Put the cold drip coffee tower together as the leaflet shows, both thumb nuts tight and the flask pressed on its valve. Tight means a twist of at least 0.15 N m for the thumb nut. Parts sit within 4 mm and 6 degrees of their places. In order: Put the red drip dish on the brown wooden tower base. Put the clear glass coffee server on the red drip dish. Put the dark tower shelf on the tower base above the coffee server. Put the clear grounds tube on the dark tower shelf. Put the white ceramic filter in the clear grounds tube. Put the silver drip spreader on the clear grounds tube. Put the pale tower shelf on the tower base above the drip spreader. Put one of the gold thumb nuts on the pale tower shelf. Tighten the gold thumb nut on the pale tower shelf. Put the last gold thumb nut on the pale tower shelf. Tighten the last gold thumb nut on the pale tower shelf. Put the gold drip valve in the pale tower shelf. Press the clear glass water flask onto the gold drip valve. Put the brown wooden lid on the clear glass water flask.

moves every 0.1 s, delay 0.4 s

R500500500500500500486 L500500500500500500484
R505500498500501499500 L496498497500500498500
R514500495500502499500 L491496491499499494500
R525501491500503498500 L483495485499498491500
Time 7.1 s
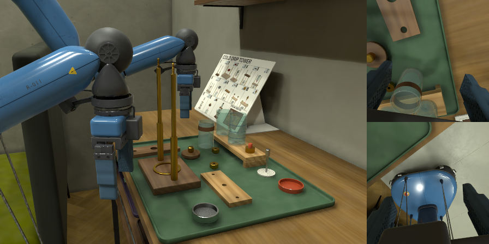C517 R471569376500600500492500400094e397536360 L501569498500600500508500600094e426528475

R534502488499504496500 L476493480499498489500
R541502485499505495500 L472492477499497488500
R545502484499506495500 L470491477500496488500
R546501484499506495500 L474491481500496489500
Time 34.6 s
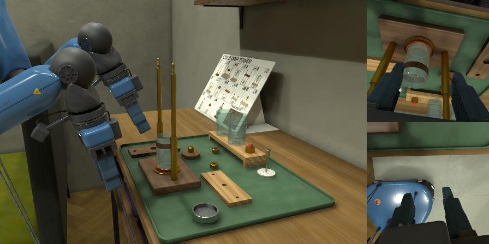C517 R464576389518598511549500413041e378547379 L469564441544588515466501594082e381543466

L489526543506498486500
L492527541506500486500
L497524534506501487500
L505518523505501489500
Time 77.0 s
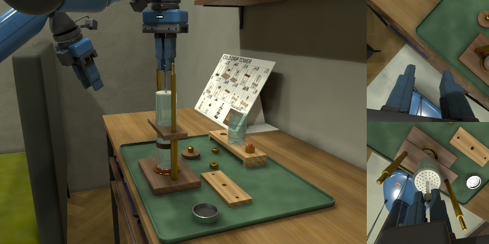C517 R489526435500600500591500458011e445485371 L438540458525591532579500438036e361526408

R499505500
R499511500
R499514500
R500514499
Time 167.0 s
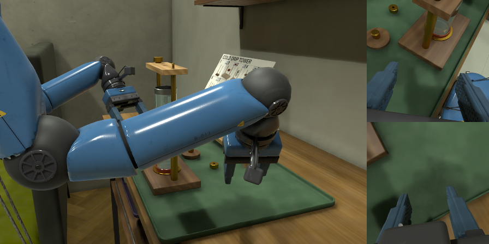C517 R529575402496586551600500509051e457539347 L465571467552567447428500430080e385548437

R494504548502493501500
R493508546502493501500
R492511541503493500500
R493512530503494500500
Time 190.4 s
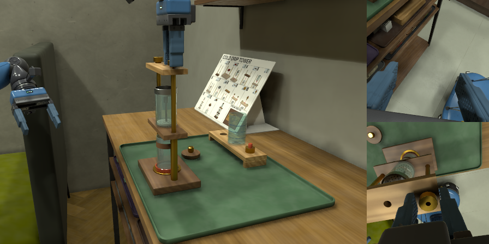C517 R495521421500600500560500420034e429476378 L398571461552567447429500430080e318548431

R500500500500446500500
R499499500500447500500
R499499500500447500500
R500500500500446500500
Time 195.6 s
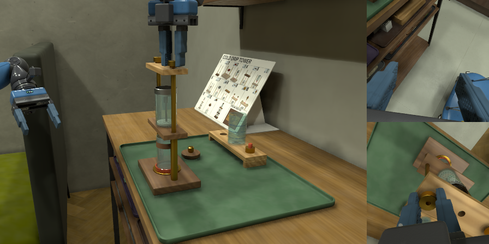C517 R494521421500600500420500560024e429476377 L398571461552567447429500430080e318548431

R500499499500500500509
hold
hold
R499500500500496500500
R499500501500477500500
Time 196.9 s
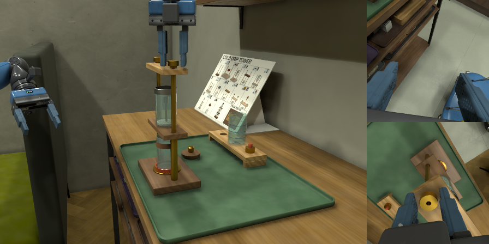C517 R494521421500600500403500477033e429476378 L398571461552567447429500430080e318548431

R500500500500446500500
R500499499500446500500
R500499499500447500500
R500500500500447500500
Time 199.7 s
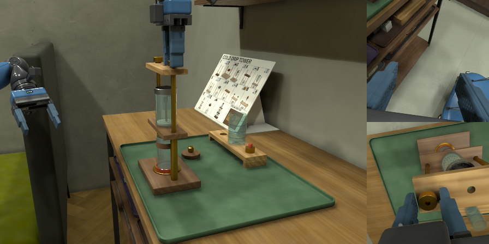C517 R494521421500600500463500593033e429476378 L398571461552567447429500430080e318548431

R499499500500503500500
R499500500500523500500
R499500500500544500500
R499500500500552500500
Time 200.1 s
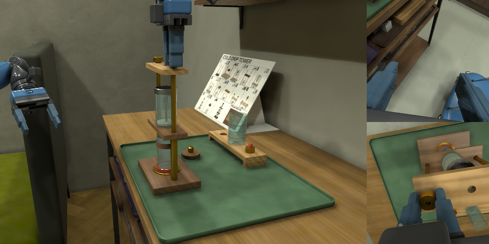C517 R494521421500600500463500593023e429476378 L398571461552567447429500430080e318548431

R499500500500553500500
R499500500500554500500
R499500501500554500500
R499500501500554500500
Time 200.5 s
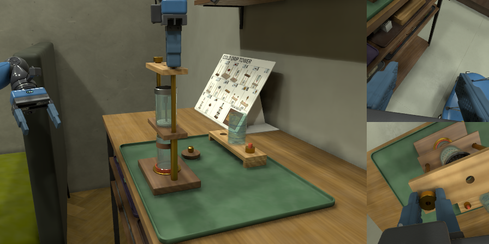C517 R494521421500600500518500598023e429476378 L398571461552567447429500430080e318548431

R499500501500554500500
R500500500500554500500
R500500501500554500500
R500499501500554500500
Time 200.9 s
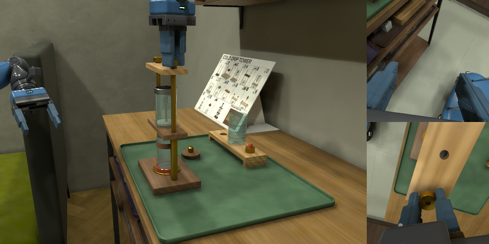C517 R494521421500600500579500561023e429476378 L398571461552567447429500430080e318548431

R500499501500554500500
R500499501500553500500
R500499501500554500500
R500499501500554500500
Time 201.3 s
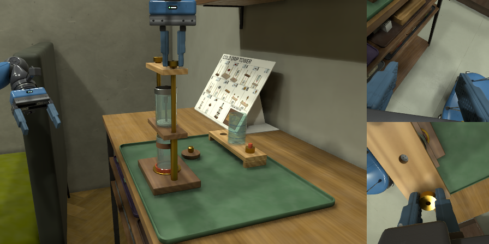C517 R494521421500600500599500483023e429476378 L398571461552567447429500430080e318548431

R500499500500554500500
R500499500500554500500
R500500500500553500500
R500500500499554500500
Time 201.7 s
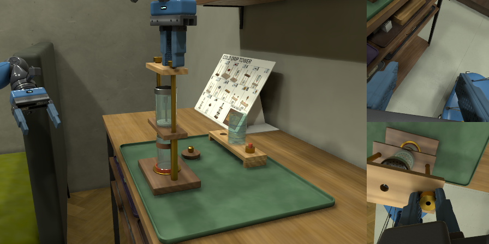C517 R494521421499600500554500416023e429476378 L398571461552567447429500430080e318548431

R500500500499554500500
R500500500500553500500
R500500500500554500500
R500500500500554500500
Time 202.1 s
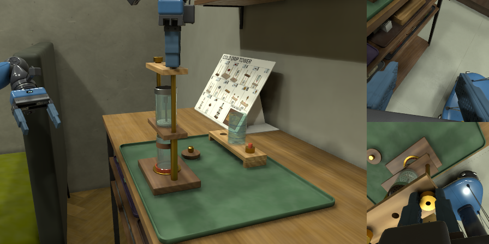C517 R494521421500600500464500407023e429476378 L398571461552567447429500430080e318548431

R500500500500554500500
R500500500500554500500
R500500500500554500500
R500500500500554500500
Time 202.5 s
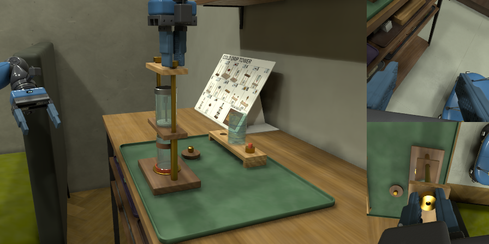C517 R494521421500600500411500454023e429477377 L398571461552567447429500430080e318548431

R500500500500550500500
R499500500500531500500
hold
hold
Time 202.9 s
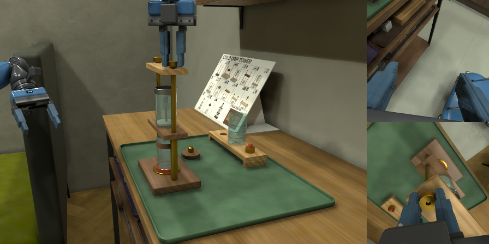C517 R494521421500600500411500545023e429477377 L398571461552567447429500430080e318548431

hold
R500500500500500500515
R500500500500500500511
hold
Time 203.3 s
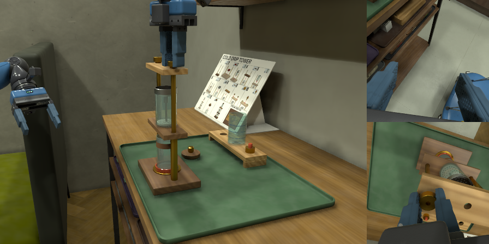C517 R494521421500600500426500567023e429477377 L398571461552567447429500430080e318548431

hold
hold
hold
R499499500500488500500
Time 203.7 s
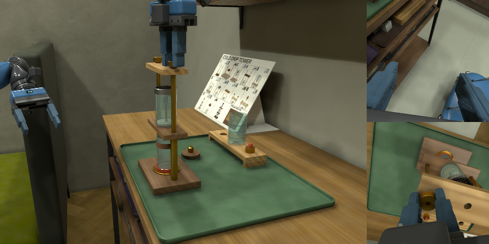C517 R494521421500600500426500567037e429477377 L398571461552567447429500430080e318548431

R499499500500465500500
R500499500500451500500
R500500500500447500500
R500500500500446500500
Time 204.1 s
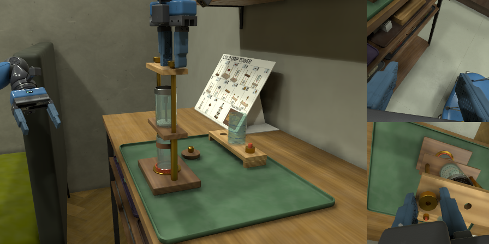C517 R494521421500600500421500562034e429477377 L398571461552567447429500430080e318548431

R500500499500446500500
R500499499500446500500
R499499500500446500500
R499499500500447500500
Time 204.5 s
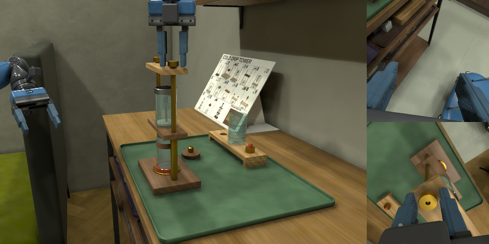C517 R494521421500600500403500477034e429477378 L398571461552567447429500430080e318548431

R500500500500447500500
R500500500500446500500
R500499500500446500500
R499500500500446500500
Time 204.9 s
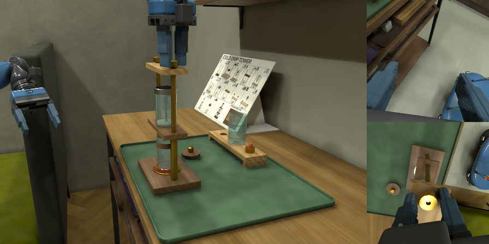C517 R494521421500600500452500412034e429477378 L398571461552567447429500430080e318548431

R499500500500446500500
R500500500500446500500
R500499500500447500500
R500499499500447500500
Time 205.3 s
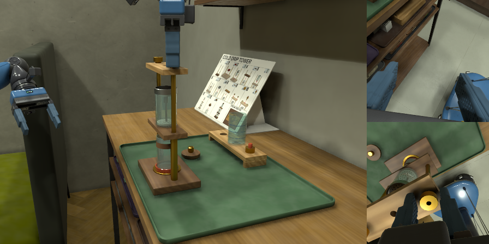C517 R494521421500600500533500406034e429477378 L398571461552567447429500430080e318548431

R500500499500446500500
R500500500500446500500
R500499500500446500500
R499499500500446500500
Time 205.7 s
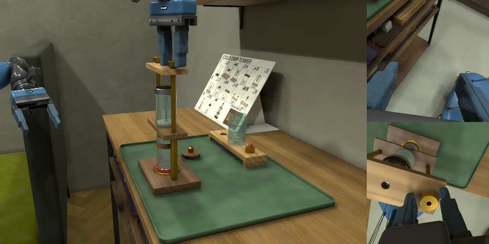C517 R494521421500600500592500460034e429477378 L398571461552567447429500430080e318548431

R499500500500446500500
R500500500500446500500
R500500500500447500500
R500500499500447499500
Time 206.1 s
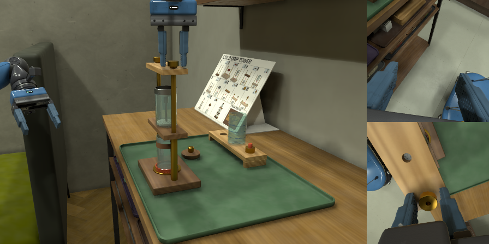C517 R494521421500600500591500542034e429476378 L398571461552567447429500430080e318548431

R500500499500446500500
R500499500500446500500
R500499500501446500500
R500500500500459500500
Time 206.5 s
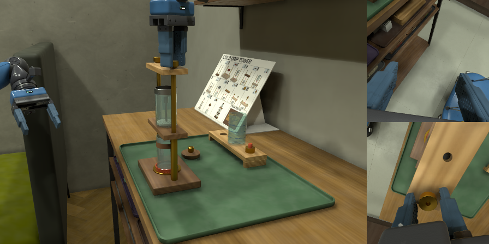C517 R494521421500600500540500591034e429477378 L398571461552567447429500430080e318548431

R500499500500481500500
R499499500500495500500
hold
R500500500500500500467
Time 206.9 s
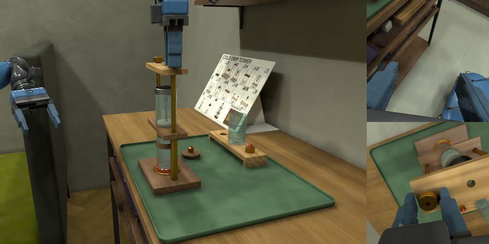C517 R494521421500600500467500594034e429476378 L398571461552567447429500430080e318548431

hold
hold
hold
hold
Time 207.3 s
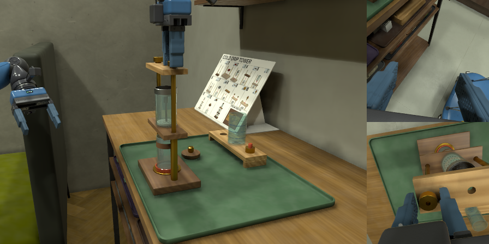C517 R494521421500600500462500593034e429477378 L398571461552567447429500430080e318548431

hold
R500500500500513500500
R500500500500535500500
R500500500500549500500
R500500500500553500500
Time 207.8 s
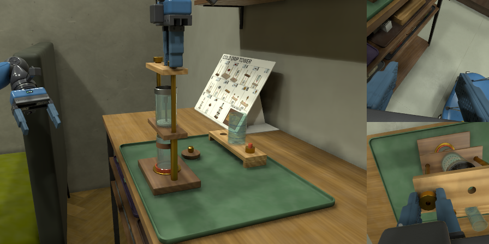C517 R494521421500600500463500593024e429476378 L398571461552567447429500430080e318548431

R500500500500554500500
R500500500500554500500
R500500500500554500500
R500500500500554500500
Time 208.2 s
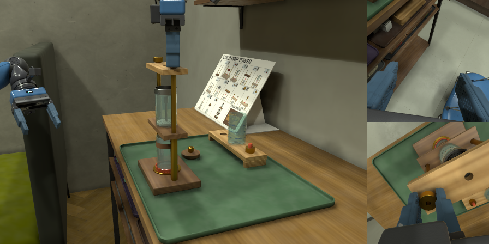C517 R494521421500600500518500598024e429476378 L398571461552567447429500430080e318548431

R500500500500554500500
R500500501500554500500
R500500501500554500500
R500500500500554500500
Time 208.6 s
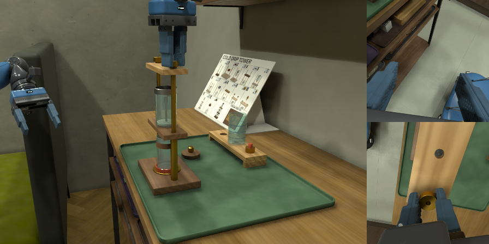C517 R494521421500600500585500553024e429476377 L398571461552567447429500430080e318548431

R500500500500553500500
R500500500500554500500
R500500500500554500500
R500500500500554500500
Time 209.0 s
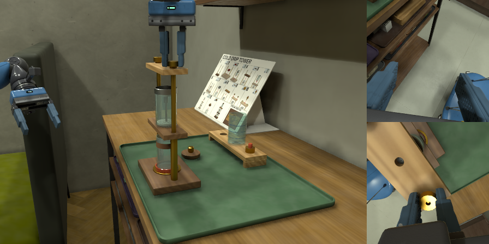C517 R494521421500600500596500473024e429477377 L398571461552567447429500430080e318548431

R500500500500554500500
R500500500500554500500
R500500500500554500500
R500500500500554500500
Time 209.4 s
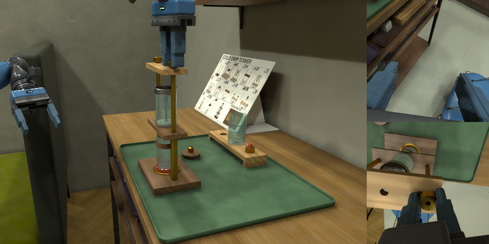C517 R494521421500600500545500411024e429477377 L398571461552567447429500430080e318548431

R500500500500553500500
R500500500500553500500
R500500500500554500500
R500500500500554500500
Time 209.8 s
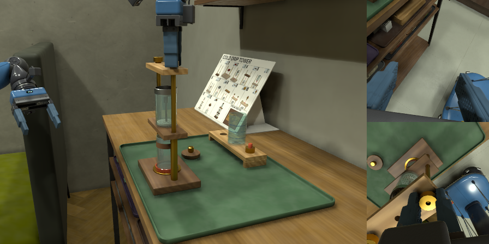C517 R494521421500600500464500407024e429477378 L398571461552567447429500430080e318548431

R500500500500554500500
R500500500500554500500
R500500500500554500500
R500500500500554500500
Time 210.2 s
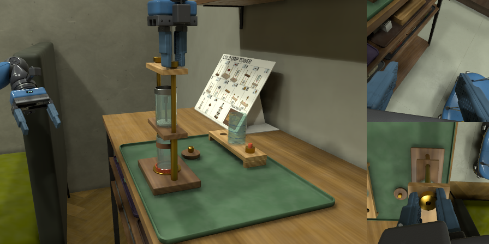C517 R494521421500600500407500464024e429477378 L398571461552567447429500430080e318548431

R500500500500542500500
R500500500500519500500
hold
hold
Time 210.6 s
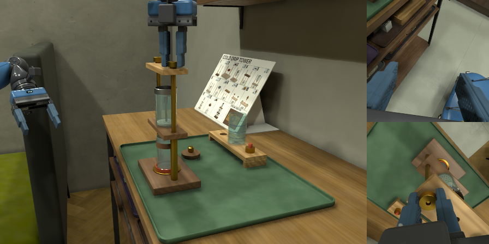C517 R494521421500600500416500554024e429476378 L398571461552567447429500430080e318548431

R500500500500500500515
R500500500500500500509
hold
hold
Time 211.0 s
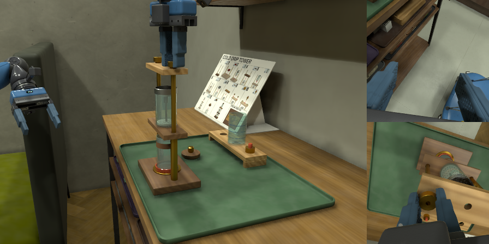C517 R494521421500600500426500568024e429476378 L398571461552567447429500430080e318548431

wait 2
R499499500500496500500
R499499500500477500500
R500500500500456500500
R500500500500448500500
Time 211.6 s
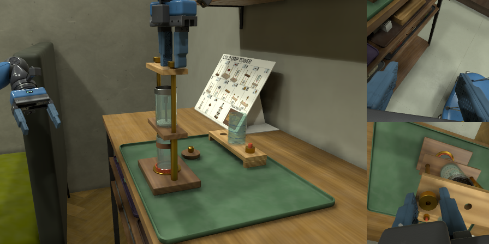C517 R494522421500600500426500567033e429476378 L398571461552567447429500430080e318548431

R500500500500446500500
R499500500500446500500
R499499500500446500500
R500499500500446501500
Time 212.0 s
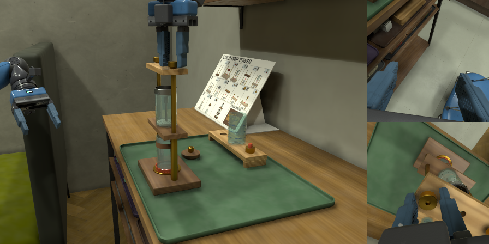C517 R494521421500600500402500518033e429476378 L398571461552567447429500430080e318548431

R500499499500446501500
R500499499500447500500
R500500500500447500500
R500500500500446500500
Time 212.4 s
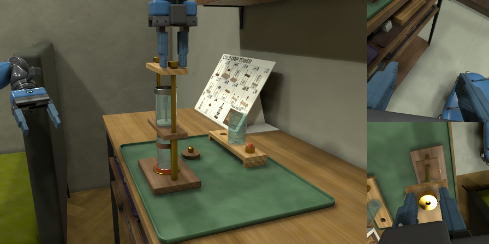C517 R494521421500600500415500448033e429476378 L398571461552567447429500430080e318548431

R500500500500446500500
R499500500500446500500
R499500500500446500500
R500500499500447500500
